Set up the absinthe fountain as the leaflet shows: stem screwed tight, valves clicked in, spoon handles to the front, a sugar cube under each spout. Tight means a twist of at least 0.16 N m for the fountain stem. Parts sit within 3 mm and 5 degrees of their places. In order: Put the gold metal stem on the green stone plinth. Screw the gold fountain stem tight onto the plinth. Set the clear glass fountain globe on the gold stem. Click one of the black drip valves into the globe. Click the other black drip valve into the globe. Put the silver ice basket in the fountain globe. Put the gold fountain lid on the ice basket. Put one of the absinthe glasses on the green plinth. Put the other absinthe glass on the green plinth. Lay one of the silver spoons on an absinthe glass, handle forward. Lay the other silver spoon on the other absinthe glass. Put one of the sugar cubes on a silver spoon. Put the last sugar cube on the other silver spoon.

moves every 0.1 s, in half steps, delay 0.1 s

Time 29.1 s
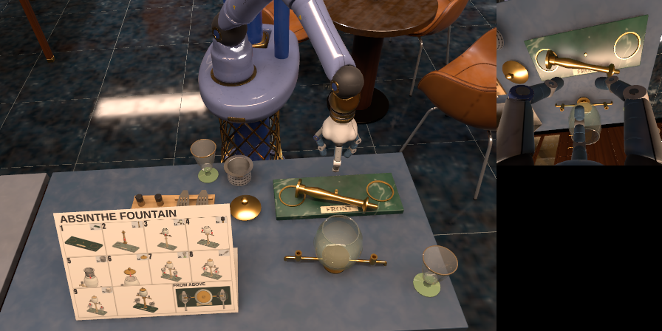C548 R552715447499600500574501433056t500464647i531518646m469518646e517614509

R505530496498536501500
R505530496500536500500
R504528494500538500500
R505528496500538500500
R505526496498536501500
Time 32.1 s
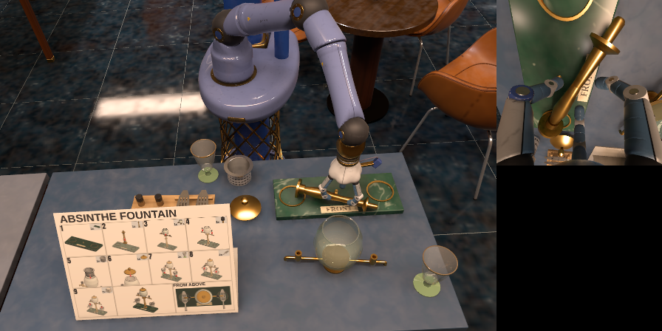C548 R559750444497600500469499405056t500464647i531518646m469518646e535638503

R499520498499500498500
R500514500
R499510503
hold
R500500500
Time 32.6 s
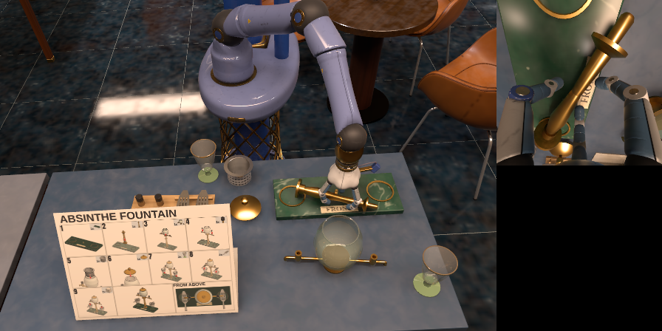C548 R559754444498600500469499405056t500464647i531518646m469518646e535639502

Rt500504500i498499501m501499501
Rt500506500i496498501m503498501
R500500500t500506500i496498500
Rt500506500i495497500m505497500
Rt500506500i495497500m505497500
Rt500506500i495497500m505497500
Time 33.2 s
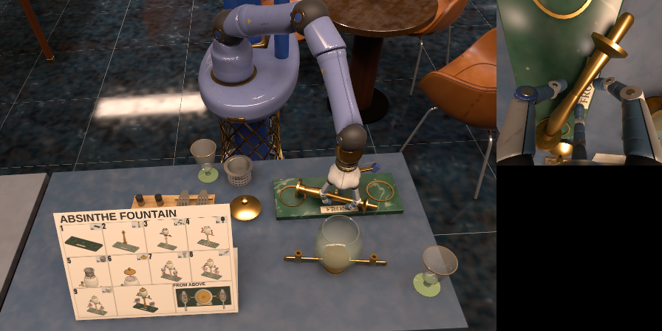C548 R559754444498600500469499405044t500472647i526515647m473516647e536640502

Rt500506500i495497500m505497500
Rt500506500i495497500m505497500
Rt500506500i495497500m505497500
Rt500506500i495497500m505496500
Rt500500499i494497499m506496499
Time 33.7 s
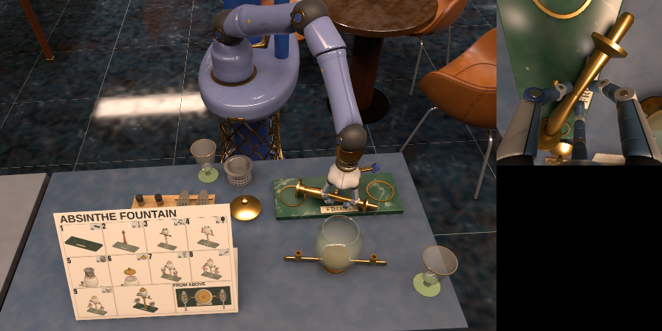C548 R559754444498600500469499405030t500480647i520512647m479513647e536640502

Rt500500499i494496499m506495499
Ri494496499m506495499
Ri495496499m506495499
Ri495496499m506495499
Ri495496499m506495499
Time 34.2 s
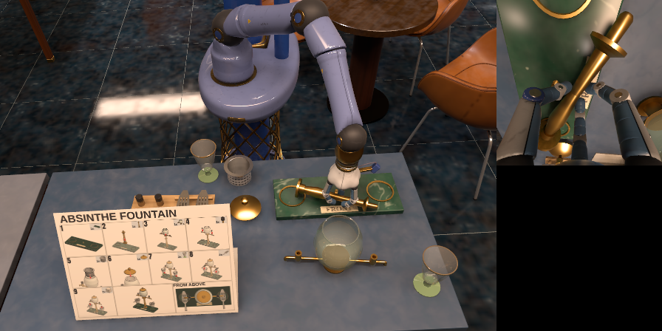C548 R559754444498600500469499405022t500478647i514509647m485510648e536640502

Ri495496499m506495499
Ri495496499m506495499
Ri495496499m506495499
Ri495496499m506495499
Ri495495499m506495498
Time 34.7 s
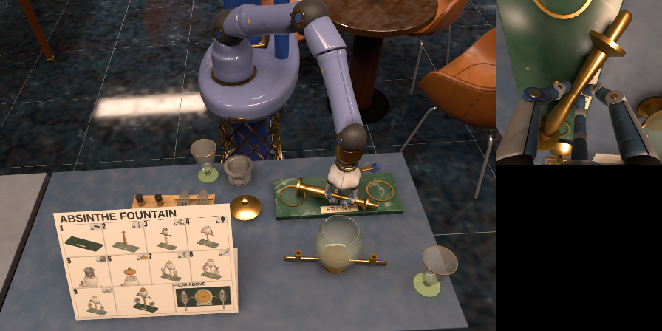C548 R559754444498600500469499405015t500477648i509507647m491507648e536640502

Ri495495499
Rt500513495i488491492m514490491
Rt500523489i477485481m524484480
Rt500530483i470481471m532480470
Rm530481471
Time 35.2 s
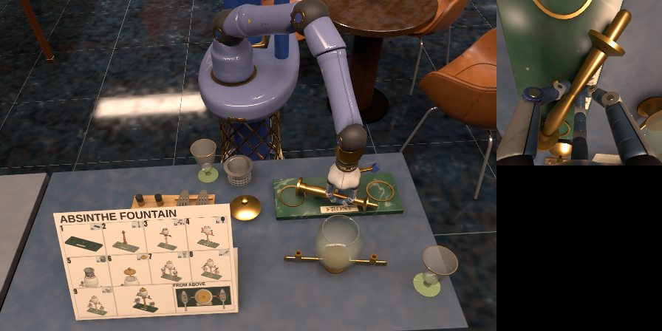C548 R559754444498600500469499405009t500477648i506505647m495505647e536640502

Rt500530484m530481472
Rt500529484i473482475
hold
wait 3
R498496501i473482474
R498494501
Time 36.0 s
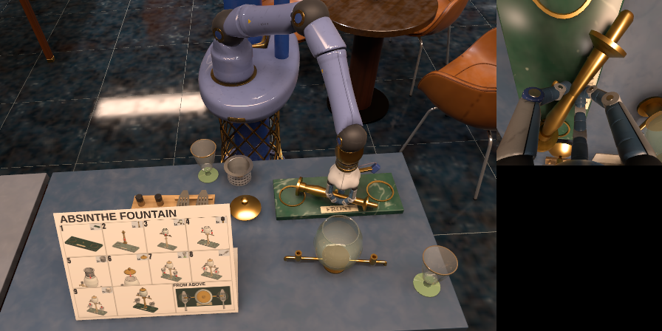C548 R559754444498600500469499405006t500478647i504504645m497504646e536640502

hold
hold
hold
hold
R500494500
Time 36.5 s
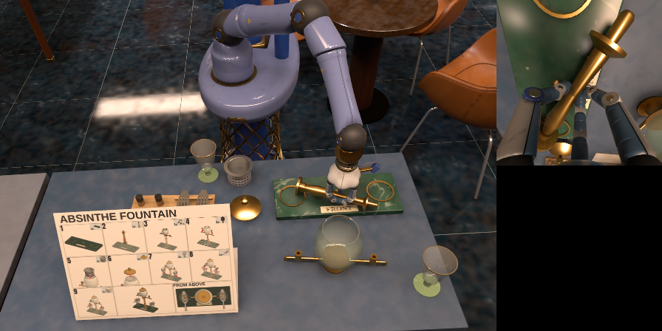C548 R558754444498600500469499405006t500478647i504504645m497504646e535639502

R500492500
R499490498
R499488498
R500488500
R500490500
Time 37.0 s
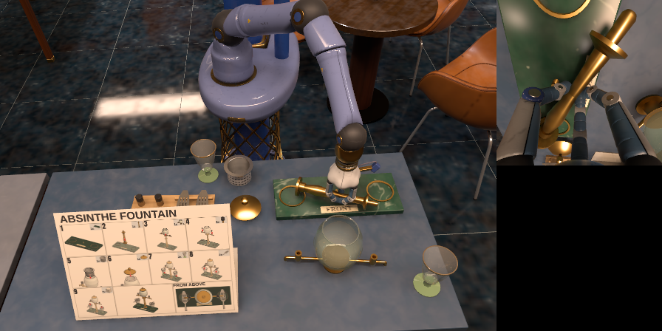C548 R558752443498600500469499405006t500478647i503504645m497504646e535638502

R500488500
R500488500
hold
hold
hold
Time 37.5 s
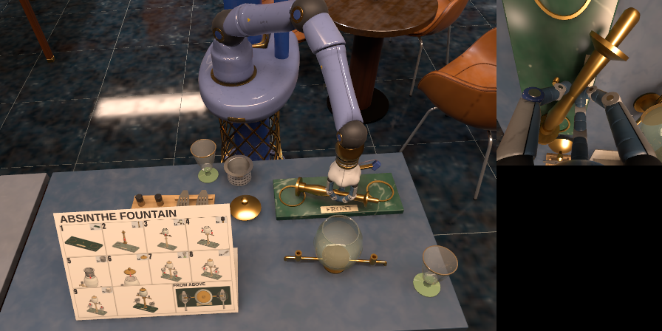C548 R559751443498600500469499405006t500478647i504504645m496504646e535638503

hold
Ri473483475
hold
hold
hold
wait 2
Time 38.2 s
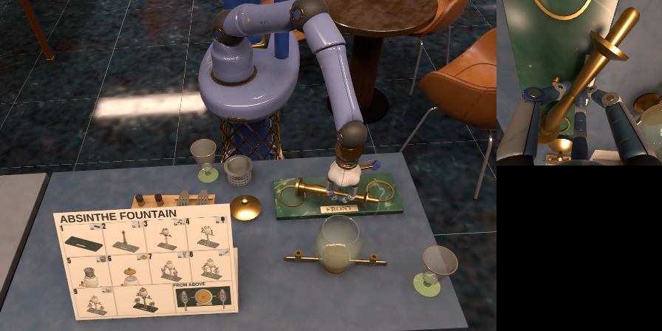C548 R559751443498600500469499405006t500478647i504504645m497504646e535638503

R498498501
hold
hold
hold
hold
R498494501499500498500
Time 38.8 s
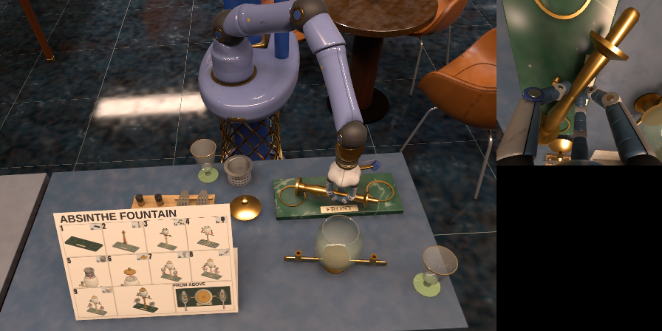C548 R558751443498600500469499405006t500478647i503504645m497504646e535638503

R498490501499500496500
R497488503498500494500
R495488504497500492500
R494484502497500491500
R492482501498500488500
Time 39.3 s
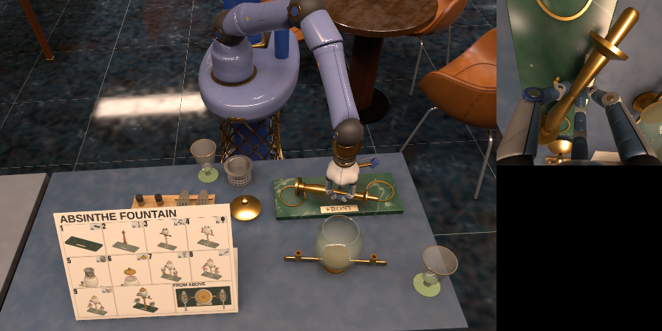C548 R558749444503600498469499405006t500478647i504504645m496504646e532633503

R492480501497500486500
R492480503497500484500
R491478505495500485500
R488476508494498483500
R487474511494496481500
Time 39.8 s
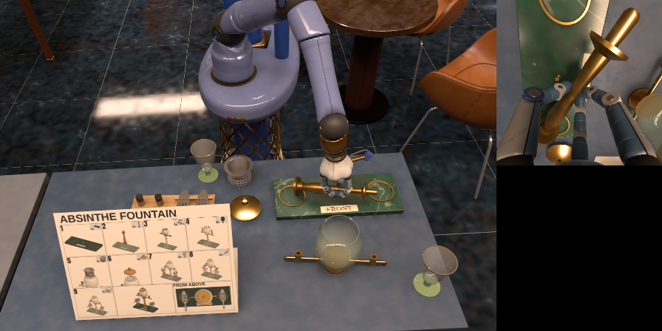C548 R556745444517598494469499405005t500478647i503504645m497504646e523624502

R487476513495494478500
R485476513495492478500
R484476514495490478500
R482476515496490476500
R479478513496490474500
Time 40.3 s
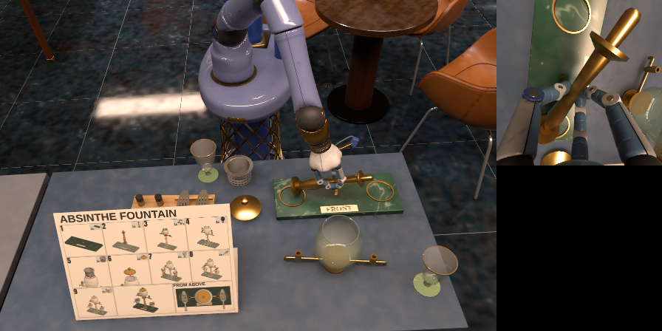C548 R553739448536593490475499403006t500478647i503504645m496504646e503616497

R477476512496488474500
R477478512497488473500
R477480512497488473500
R474482511497488472500e398518479
R472482509497488472500e399524483
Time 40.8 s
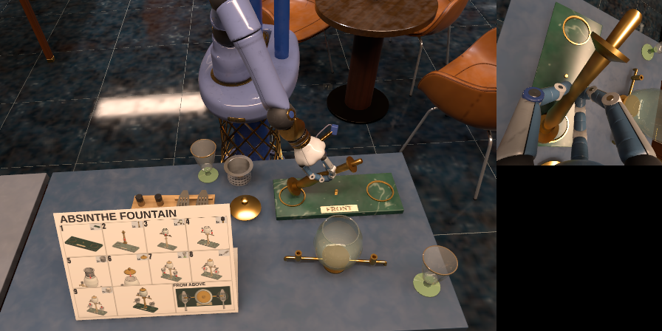C548 R548733451557581490485499401006t500478647i503504645m496504646e476617491

R470482510499488471500e404530485
R472484509499488471500e415534491
R473486509499488471500e425536491
R473488507501490472500e435536494
R472488503501490472500e443538494
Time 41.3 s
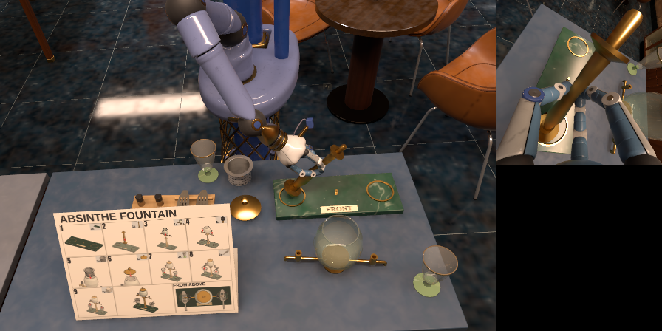C548 R541729453577564495495499400006t500478647i503504644m496504646e454626489

R471490501499488473500e451538493
R473492501500490475500e460538492
R474492498502490474500e466540492
R476492497503490476500e470538493
R478492497503490476500e474540492
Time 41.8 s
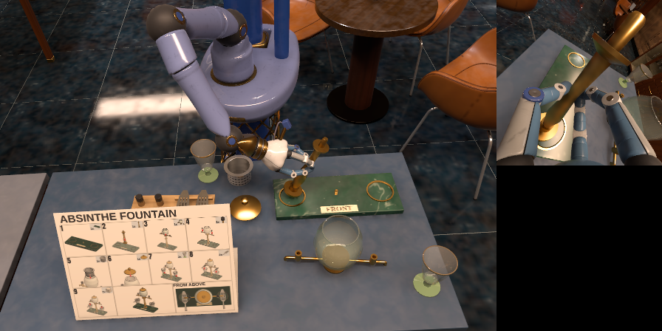C548 R535726453590543503504499400006t500478647i502504644m495504646e443636487

R480494496501492478500e478540491
R481496494502492480500m531482471
R484496495502492480500
R484498495503492482500
R484498495503494484500
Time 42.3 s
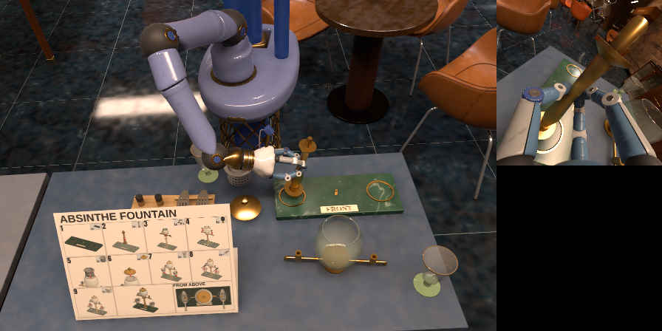C548 R530725452596527511511499401007t500478647i502504644m494503647e439644485

R485500494503494484500
R485500494502496487500
R488500496503496489500
R489500499501496491500
R491500499502498493500
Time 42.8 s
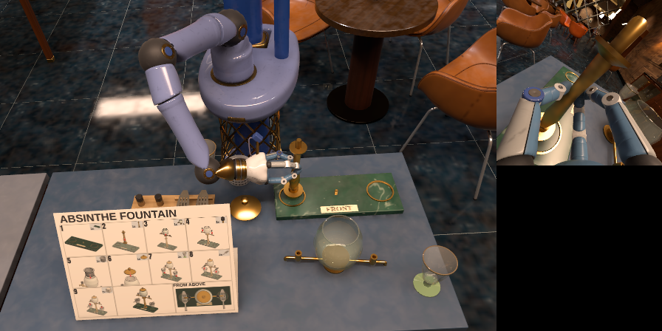C548 R526725451598514516516499401007t500478647i502504644m494503647e437653483

R494500500503498495500
R497500499501498496500
R500500500
hold
hold
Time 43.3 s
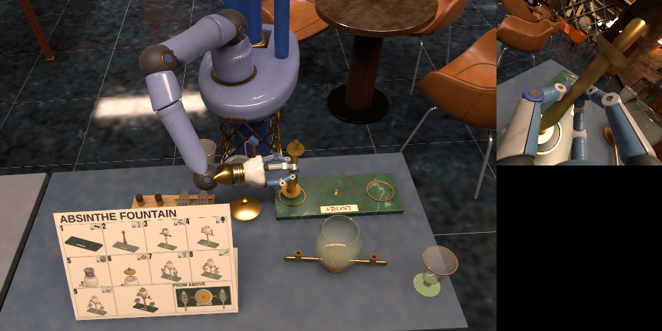C548 R525726451598509518518499402006t500479647i501505644m494503647e436657483

hold
Ri476482477
hold
Rt500520488m530487473
R498502501i478485479m531489474
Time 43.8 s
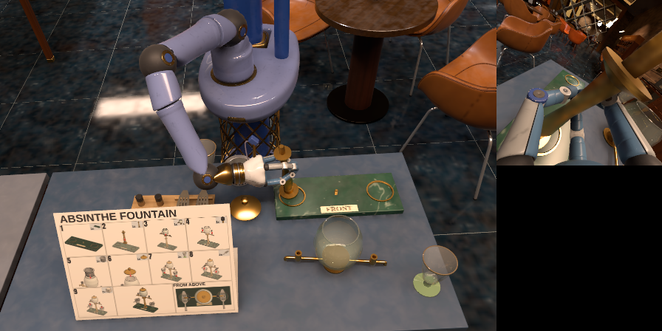C548 R525725451598509518518499402000t500489643i500502642m494496645e436657483

hold
hold
hold
Rt500495503i505500504m503506501
Rt500497503i504500504
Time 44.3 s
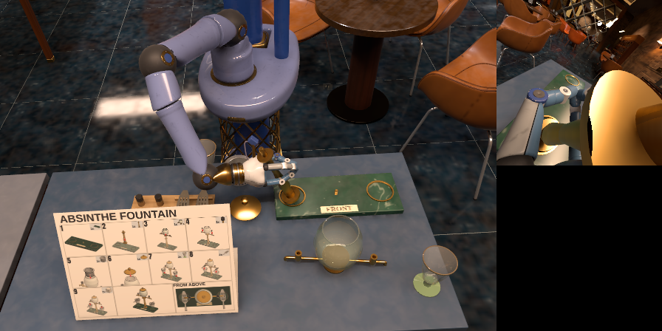C548 R525725451598509518518499402000t500488643i499502642m493496645e436657483

Rt500498503i504500504
Rt500502502m503504500
Rt500504501
Rt500505500
Rt500506499
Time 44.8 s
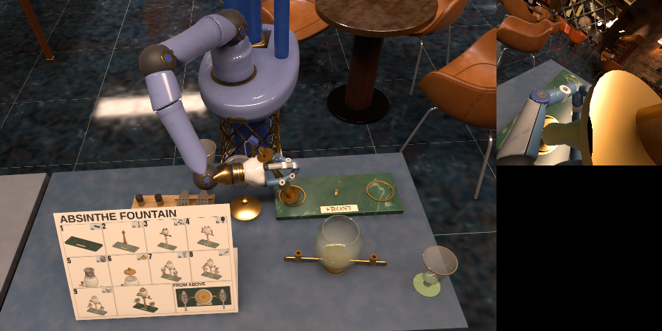C548 R525725451598509518518499402002t500488647i506504648m494501647e436657483

Rt500506499
R502500499t500506500m503500499
Rt500503499i494496497m506498497
R500500500t500504497i492495496m507497496
Rt500501498i496497497m504498497
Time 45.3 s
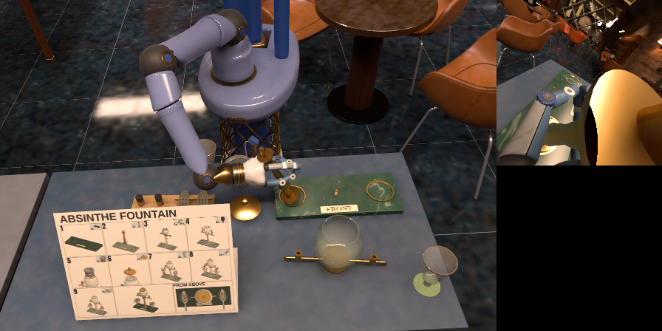C548 R525726451598509518518499402000t500492648i506504648m494503648e436657483

R501498502t500497499i502501498m498502498
R501498502t500494500i507504499m493504499
Rm494505500
Ri505503500
hold
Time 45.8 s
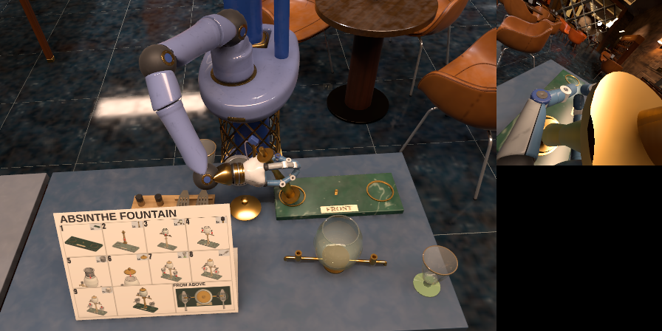C548 R525725451598509518518499402011t500486647i512507647m488506647e436657483

hold
hold
R503500501
R504498501
R504498501
R504498501
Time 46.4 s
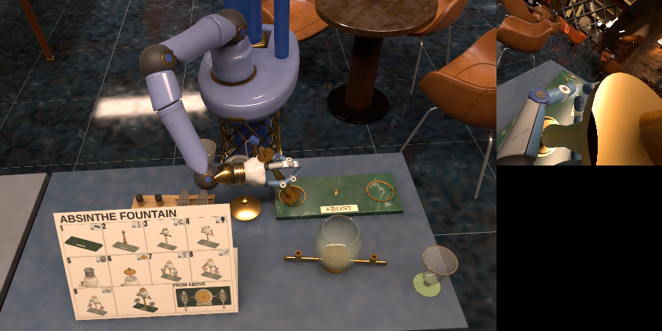C548 R526725451598509518518499402014t500485647i513507647m487508647e436657483

R504500501
R504500501
R506500500
R507498502
R507498502
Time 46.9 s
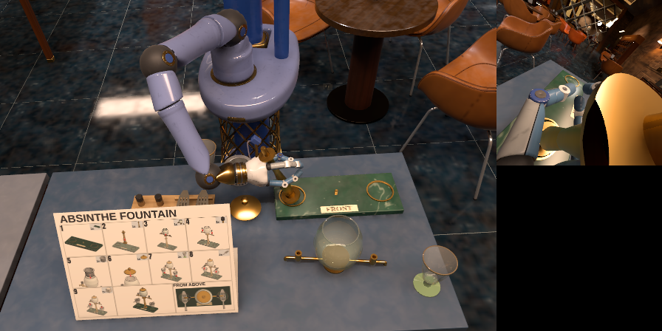C548 R527725451598509518518499402014t500485647i513507647m487508647e437657482

R507498502
hold
R504498501
R504498501
R506500500
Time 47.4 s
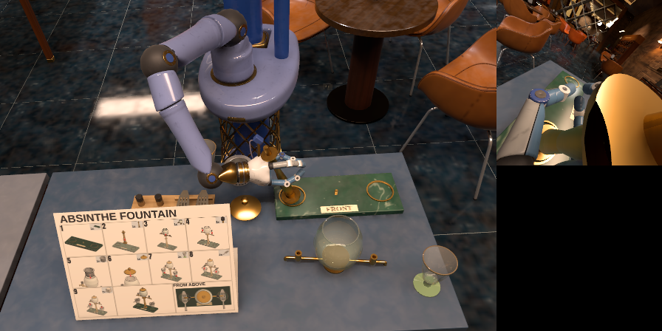C548 R529725451598509518518499402014t500485647i513507647m487508647e437657482

R506500500
R506500500
R506500500
R506500500
R506498500
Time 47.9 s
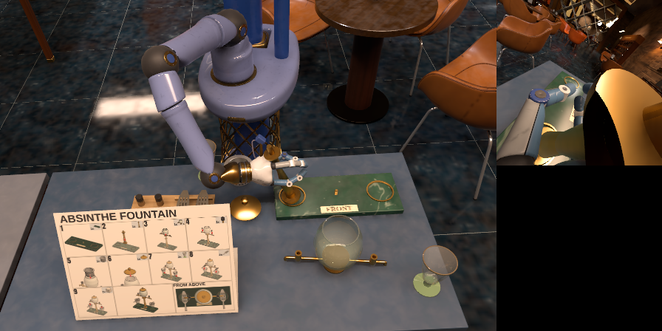C548 R530725451598509518518499402014t500485647i513507647m487508647e438657482

R507498502
R507498502
hold
R504500501
R506500500
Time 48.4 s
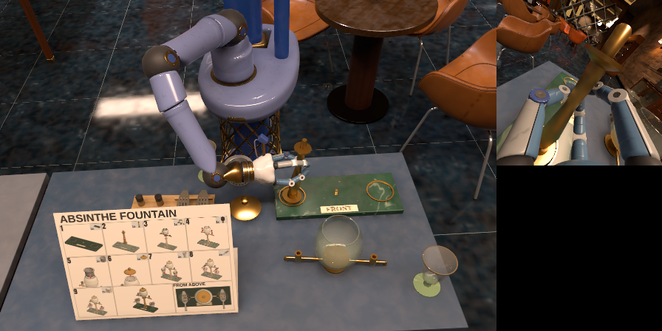C548 R532725452598509518518499402014t500485647i513507647m487508647e439657481

R506498500
R504498501
R505498503
R507500502
R507500502
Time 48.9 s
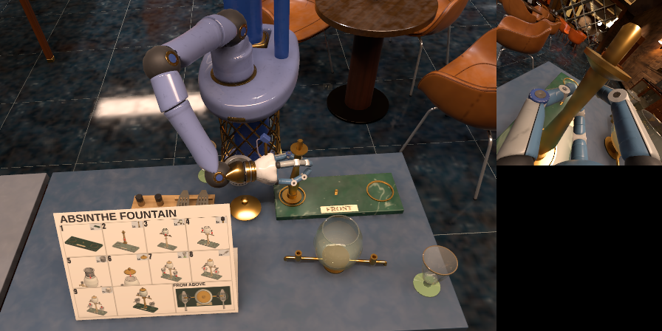C548 R534725452598509518518499402014t500485647i513507647m487508647e439657481

R504500501
R503500501
R503500501
R504500501
hold
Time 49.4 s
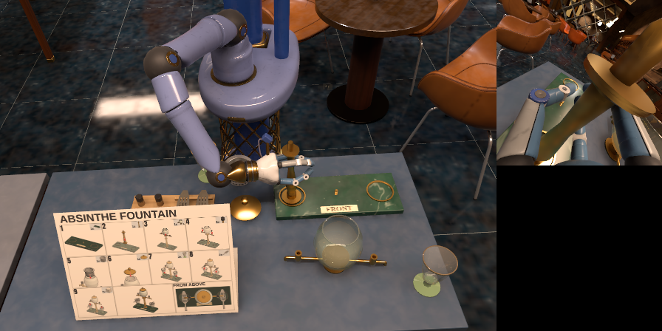C548 R535725452598509518518499402014t500485647i513507647m487508647e440657481

hold
hold
hold
hold
hold
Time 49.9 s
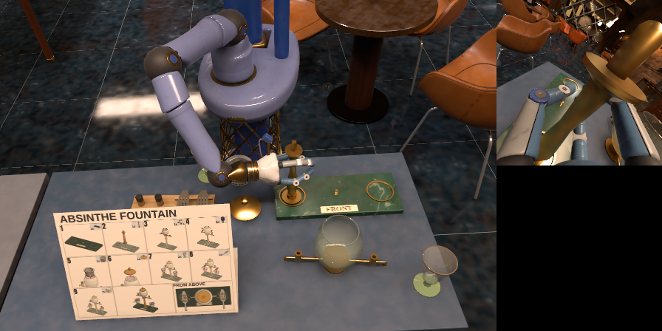C548 R535725452598509518518499402014t500485647i513507647m487508647e440657481

hold
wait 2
Rt500497500i502502500m497501500
Rt500492500i507504500m492504500
Rt500487500i512507500m488507500
Rt500484500i515508500m485509500
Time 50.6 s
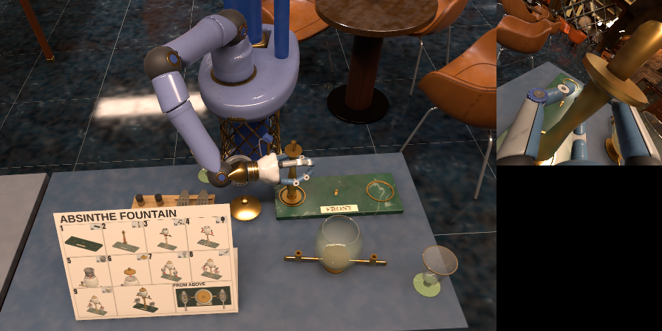C548 R535725452598509518518499402023t500480647i516510646m483510647e440657481

Rt500482500i516509500m484509500
Rt500482500i517509500m484509500
Rt500482500i517510500m484509500
Rt500482500i517510500m484510500
Rt500482500i516510500m483510500
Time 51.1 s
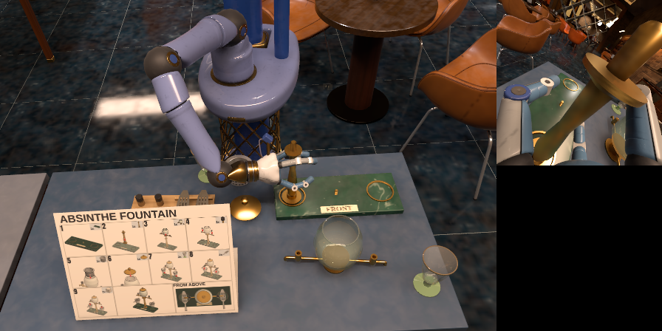C548 R535725452598509518518499402077t500453647i540523647m460523647e440657481

Ri512507500
Rt500493499m493504499
hold
hold
hold
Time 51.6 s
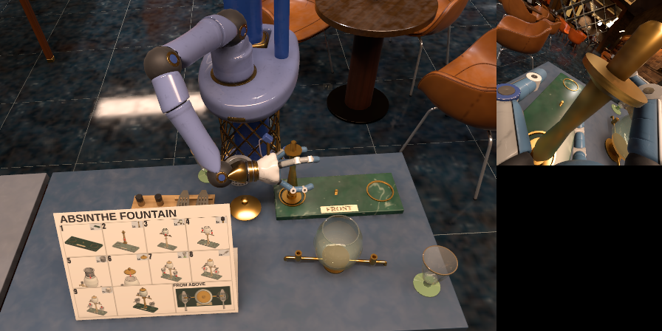C548 R535725452598509518518499402110t500437646i554531647m446532646e440657481

R498498501
R493496498501500502500
R487494494499500504500
R480490492500500506500
R475486489499500509500
R473482488498500513500
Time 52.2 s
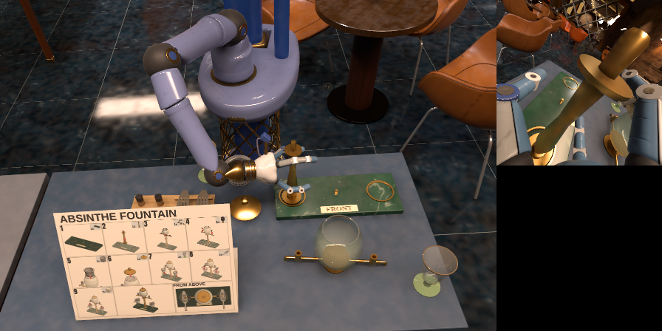C548 R532724451598512518518500402110t500437646i555531647m446532646e439654482

R477478489498498520500
R485476492496498527500
R492476496494500532500
R496474499492500534500
R496474499492500534500
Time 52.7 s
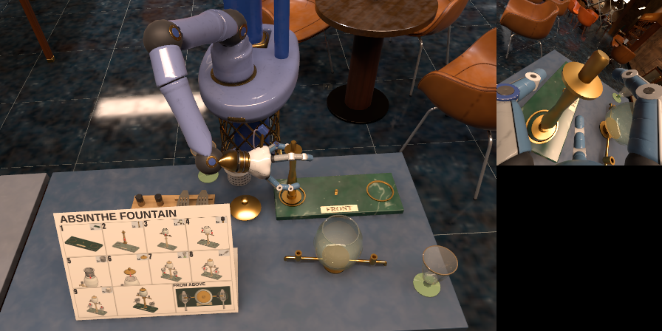C548 R527718448592535517518500402110t500437646i555531647m446532646e445634487

R496472499495500535500
R496472499495500535500
R496474499493500536500
R496474499492498534500
R496474501492498534500
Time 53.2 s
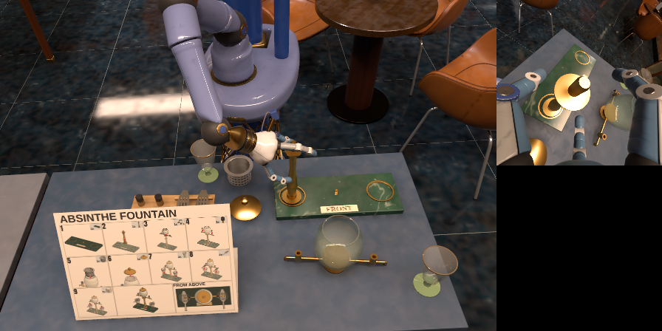C548 R525712448576563514518500402110t500437646i555531647m446532646e458616496

R498476501492498534500
R500480500491492530500
R501484502488486527500
R499490504487480523500
R499492504486476522500
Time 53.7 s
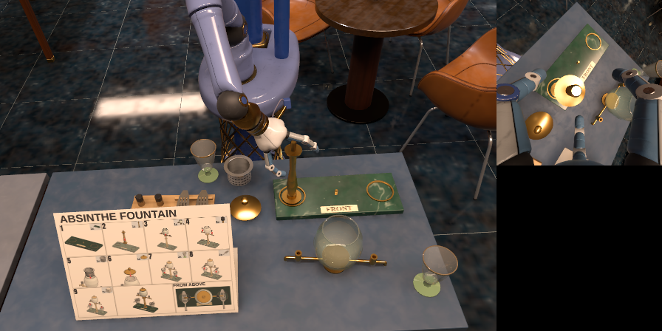C548 R524708448555582512526497403110t500437646i555531647m446532646e470607503

R501492504485476520500
R502492506485476520500
R502494506486474522500
R501494504486474522500
R501494504485476520500
